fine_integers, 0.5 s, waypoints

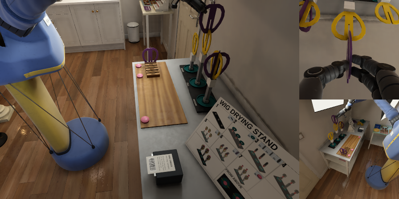R 942 -380 1306, 78 -19 -60, 26 96 4, 0, tips 0 -9 176, 15 12 177, -15 12 177. Base. Camera 335 -1175 1556, 25 69 -68, 93 -37 -2
94230,-38030,130596,3120,21913,-1080,0,0,-926,17567,1517,1203,17699,-1517,1175,17726,0,0,0

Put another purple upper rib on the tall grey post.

94263,-38083,123402,3109,21897,-1078,49,0,1477,16262,1517,-731,16801,-1517,-831,16811,0,2,0
